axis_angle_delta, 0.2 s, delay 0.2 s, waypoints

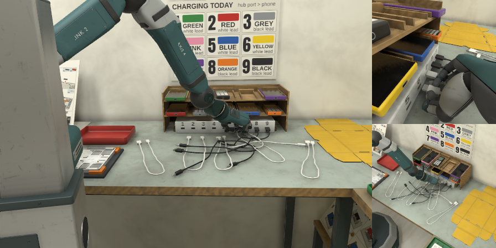R 348 -590 831, 57 -15 -81, -26 -97 0, 4, tips 19 32 107, 18 59 108, 6 45 63. Base. Camera -654 -262 1178, 95 -14 -29, -15 -99 -3

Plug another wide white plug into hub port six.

position: 0.3 0.0 0.1; rotation: -0.09 0.67 0.74 1.9; gripper: 0.0; thumb: 0.1 2.0 -1.2; index: 0.4 -1.9 -1.3; middle: 0.0 0.0 0.0
base: 0.0 0.0 -0.1
